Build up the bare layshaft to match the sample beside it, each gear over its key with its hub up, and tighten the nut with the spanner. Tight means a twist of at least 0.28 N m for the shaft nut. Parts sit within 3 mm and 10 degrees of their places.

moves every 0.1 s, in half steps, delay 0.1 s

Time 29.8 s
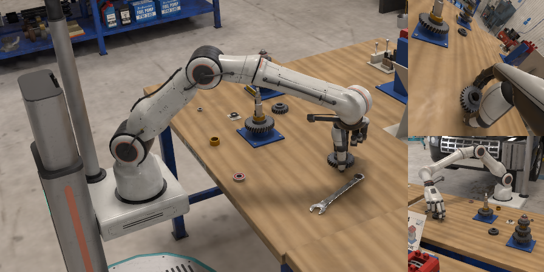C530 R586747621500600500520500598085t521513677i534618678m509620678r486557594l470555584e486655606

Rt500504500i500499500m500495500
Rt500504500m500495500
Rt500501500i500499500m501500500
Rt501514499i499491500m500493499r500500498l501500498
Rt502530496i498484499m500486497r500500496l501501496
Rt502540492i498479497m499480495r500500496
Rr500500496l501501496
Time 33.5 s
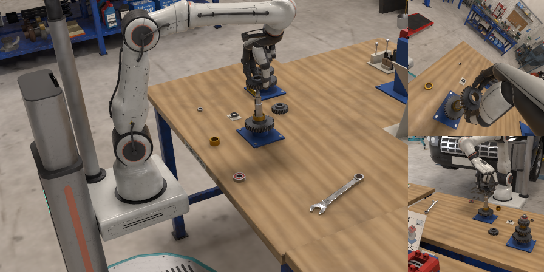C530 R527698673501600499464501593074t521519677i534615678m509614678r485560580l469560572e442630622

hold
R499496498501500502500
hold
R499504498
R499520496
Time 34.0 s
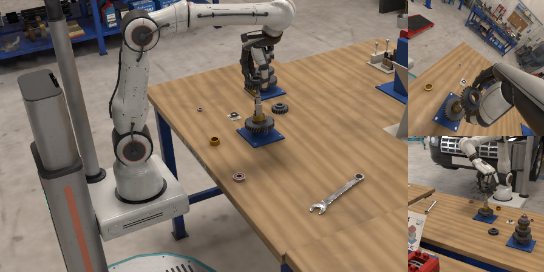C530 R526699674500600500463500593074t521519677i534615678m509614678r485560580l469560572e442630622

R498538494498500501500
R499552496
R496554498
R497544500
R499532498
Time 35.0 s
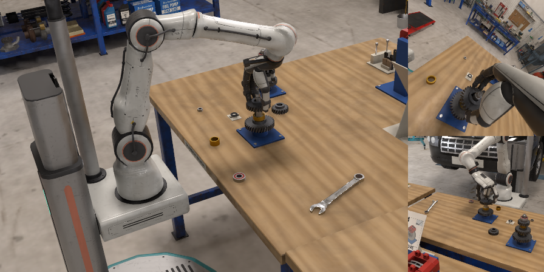C530 R526720674500600499463501593074t521519677i534614678m509614678r485560580l469560572e446631623

R496522498
R496520498
R496512498
hold
hold
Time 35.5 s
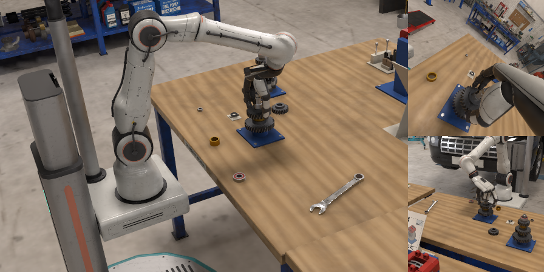C530 R526726674500600499463501593074t522519677i534614678m509614678r485560580l469560572e447631623

hold
R496500498t502521497i498489499m500489498
R496502498t501500500i500499500m500499500
Rt500499500i500501500m500501500
R497496497t500499500i500502500m500502500
R497488497i500502500m500502500
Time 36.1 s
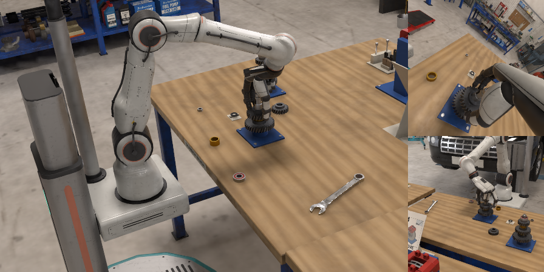C530 R526727674500600499463501593077t521516677i534615678m508615678r485560580l469560572e447631623

R499476498t500499500i500503500m500502500
R499462498t500493500i500506500m501507500r500500504l501497503
R499448498t500495500i499504500m501505500r500498505l500498504
R499428498i499501500m500502500r501496506l501497508
R495416497t500501500r500498508l500499505
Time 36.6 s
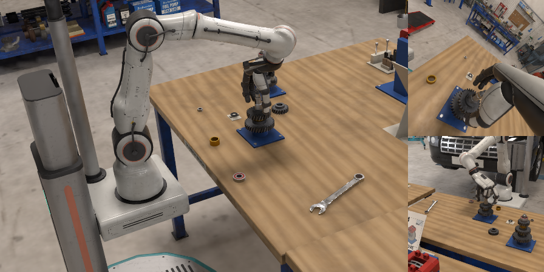C530 R526719674500600499463501593089t521511677i534621678m509622678r486560583l469558575e445630623

R480426496500498500500
R462454493500496500500r500501505l500500502
R440508486498492501500r500500503l501500502
R419554480500488503500l501500502
R412576478501486502500r500500501l501500502
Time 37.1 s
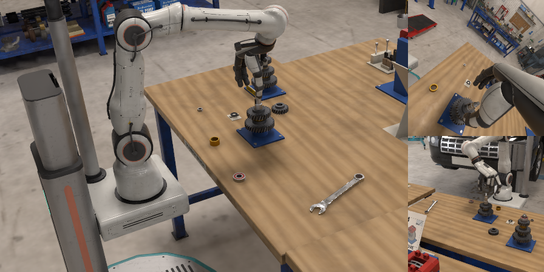C530 R518706672501600499460501592088t521512677i533621678m509621678r486557592l469556582e436628621

R411576480500486500500r500500501
R412574478498486501500l500499502
R418566479500488503500
R426558482500488503500
R443544486501490502500
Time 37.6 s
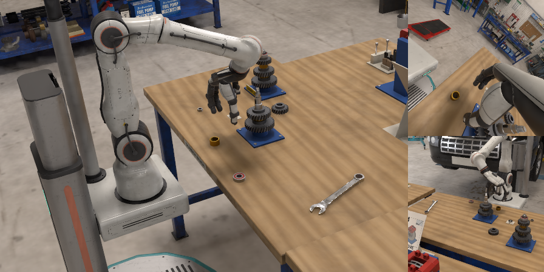C530 R494726667501600500449501586088t521512677i533621678m509621678r486557594l469555584e421628617

R465536491
R483528496500498503500
R496516498
hold
R500498500
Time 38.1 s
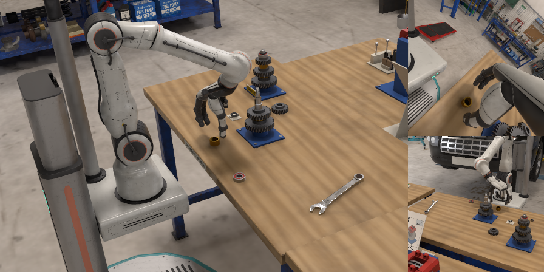C530 R485736665500600500445500583088t521512677i533621678m509621678r486557594l469555585e418628617

hold
R500502500t500502500i500497500m500497500
R502516499t500508500i500492500m500492500
R502534499t500512500i500488500m500488500
R502540499t500511500i500488500m500488500
R500538497t500510500i500488500m500488500
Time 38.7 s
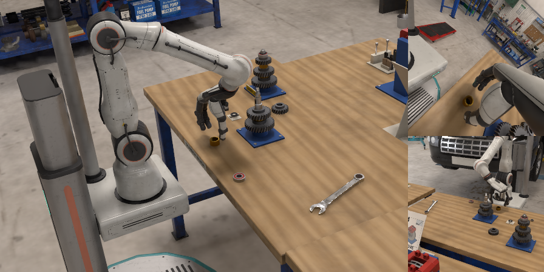C530 R486739665500600500445500583072t521519677i533613678m508613678r486557594l469555585e420628617

R499530498t500509500i500495500m500495500
R499522498t500502500i500496500m500496500
Rt500503500
Rt500503499i500497499m500497499r500500499l501500499
Rt500502500i501500500m501500500r500499500l501500500
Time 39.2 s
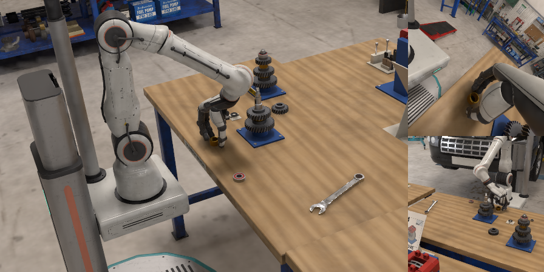C530 R486747665500600500445500583050t521530677i533601678m508601678r486557594l469555585e424628618

Ri500501500r500500501
Rr500500501
hold
R500500497
R500502497
hold
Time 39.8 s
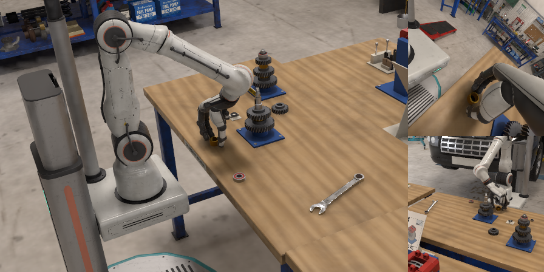C530 R486747665500600500445500583048t521531677i533601678m509601678r486557594l470555585e424628618

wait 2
Rt500506500i500496500m500495500
hold
Rt500505500i500496500m500495500
Rt500505500i500496500m500495500
Rt500504500i500496500m500495500
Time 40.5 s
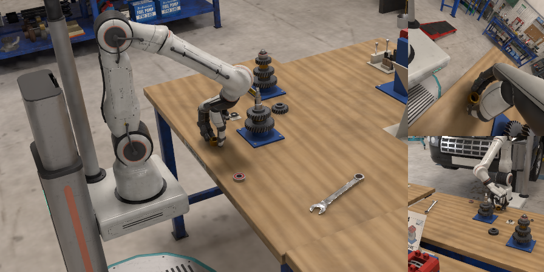C530 R486747665500600500445500583038t522537677i533597678m509596678r486557594l470555585e424628618

Rt500505500i500496500m500495500
Rt500505500i500496500m500495500
Rt499500500i500496500m499500500
Ri500495500
Rt500505499i500499500m500496499r500500499
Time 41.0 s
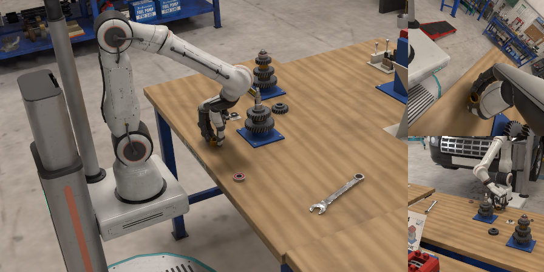C530 R486747665500600500445500583029t522541677i534591678m509591679r486557594l470555585e424628618

Rt501512497i499498499m500493498r500500496l500501497
Rt502514497i499498499l501500496
Ri499496499r500500496l501501496
Rt500512497m500493498r500500496l501501496
Rr500500496
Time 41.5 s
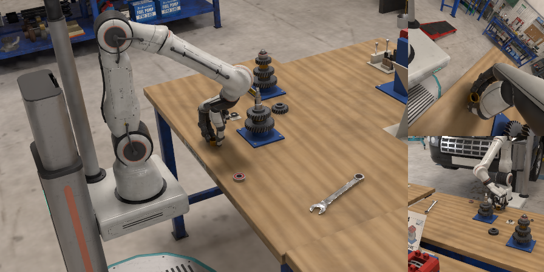C530 R486747665500600500445500583026t522543677i533591678m509591678r486557590l470556581e424628618

R502490499i500495498r500501496l500501497
R502472499m500493497r500501496l500501497
R500454500t500512497r500501496l500501497
R501438502500504500500r499501496l500501497
R511424504500512500500t500514496i499495499m500492497l500501497
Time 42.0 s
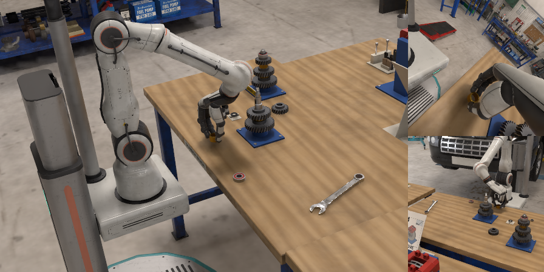C530 R486741665500600500445500583026t522543677i534590677m509590678r486558584l470558575e421628617

R522410504498520501500t500515496i499494499r499502498
R538404507498534501500m499491497r500502498l500501499
R552410511500548500500t500515496
R559424512500554500500r500502499
R560436514500556500500
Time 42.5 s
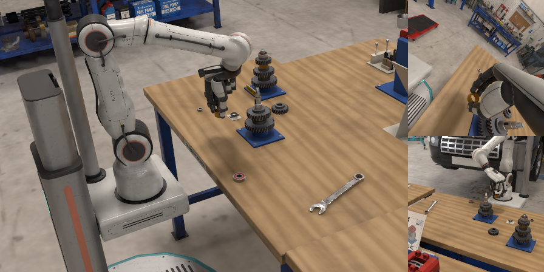C530 R494718666501600500468500595025t522544677i534590678m508590678r486560580l469560572e411628615

R563442514502558499500
R562444513500558497500
R562444513500558497500
R562444513500560497500
R559454512502556496500
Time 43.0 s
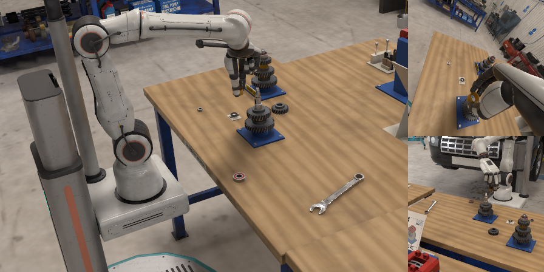C530 R511702670499600499522501597025t522544677i534590678m508590678r486561580l469560572e409629615

R553464512500550494500
R545482509500542494500
R536502508502534496500
R525518505500524497500
R513526502
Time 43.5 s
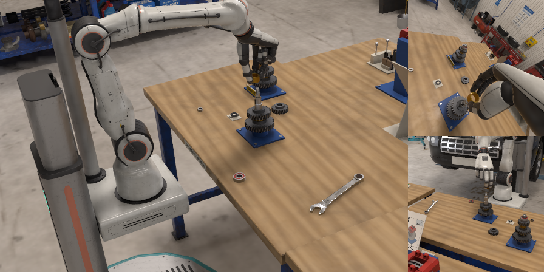C530 R524694673499600500562501578025t522544677i534590678m508590678r486561580l469560572e409629614

R504522502500504497500
hold
hold
hold
R499516498500500497500
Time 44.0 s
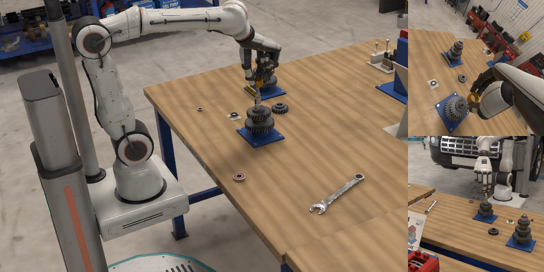C530 R526698673500600500566500575025t522544677i534590678m508590678r486561580l469560572e410629614

R496534498
R496544498
R499546498
R500540497
R500532500
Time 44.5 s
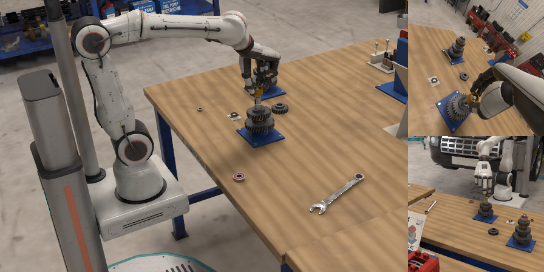C530 R526707673501600500566500575025t522544677i534590678m508590678r486561580l469560572e409629614

R500526500
R499524498
R500524497
R499524498
R499522498
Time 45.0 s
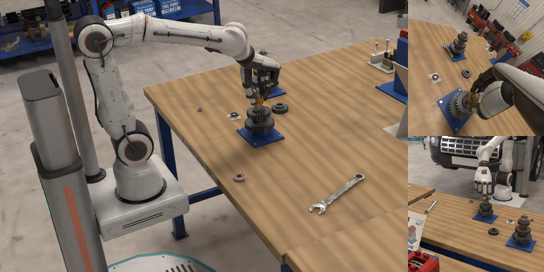C530 R526716673501600500566500575025t522544677i534590678m508590678r486561580l469560572e411628614

R500520500
hold
R500502500
hold
hold
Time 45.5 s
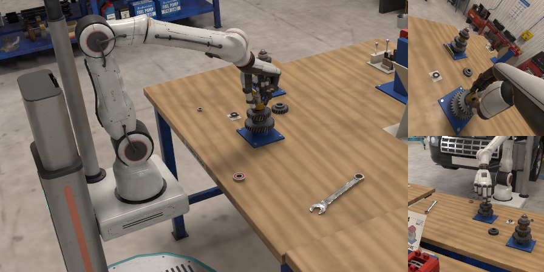C530 R526720673501600500566500575025t522543677i534590678m508590678r486561580l469560572e412628614

R502502499t499508498i499497499m500496498
Rt500501500i500501500m500499500
Rt500499500m500501500
Rt500499500i500502500m500502500
R499490498t500499500i500502500m500503500
R499476498t500498500i500503500m500503500
R499458498t500491499i500508500m500508500r500497504l501497503
